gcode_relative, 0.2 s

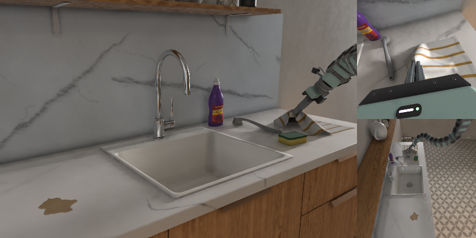R 699 -289 264, 67 1 -74, 2 -100 0, 2. Base. Camera -115 950 569, 79 -57 -24, -58 -81 -1

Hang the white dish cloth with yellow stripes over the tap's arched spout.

G91 G1 X20.0 Y3.9 Z44.2 A-0.1 B-1.7 C0.4 S0.0
